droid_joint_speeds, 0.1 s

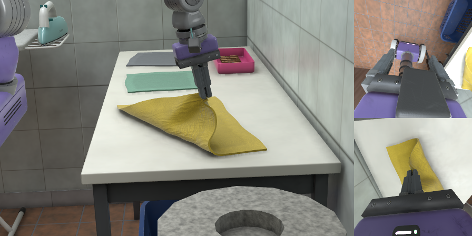R joints 108 16 30 114 -28 23 -68, 84 -609 912, 3 -19 -98, -16 97 -19, 3. L joints -38 37 -13 99 -12 54 35, 430 -13 1015, 0 0 -100, 0 -100 0, 94. Torso joints 242. Camera -1184 -518 1268, 95 -2 -31, -3 -100 -3

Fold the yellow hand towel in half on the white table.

[-0.15, 0.47, -0.32, -0.41, -0.33, -0.37, 0.10, 1.00, 0.00, 0.00, 0.00, 0.00, 0.00, 0.00, 0.00, 0.00, 0.000]
